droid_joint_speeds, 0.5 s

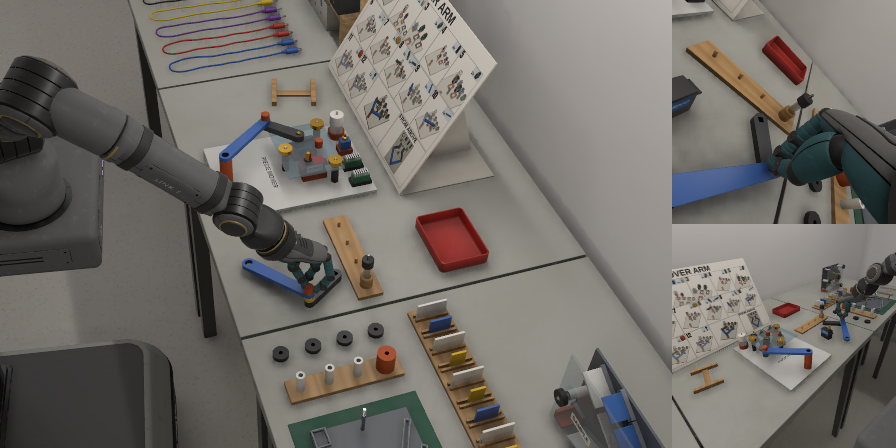R joints 69 43 44 104 -21 13 -22, 505 -211 41, 0 0 -100, 100 0 0, 0, tips 12 35 104, 17 35 102, 3 51 106. Torso joints 495. Camera 353 -1159 1134, 14 69 -71, 99 -16 4

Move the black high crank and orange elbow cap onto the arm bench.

[0.02, -0.02, 0.02, 0.01, 0.01, 0.02, 0.00, 1.00, 0.000, 0.000, 0.000, 0.000, 0.000, 0.000, 0.000, 0.000, 0.000, 0.000]
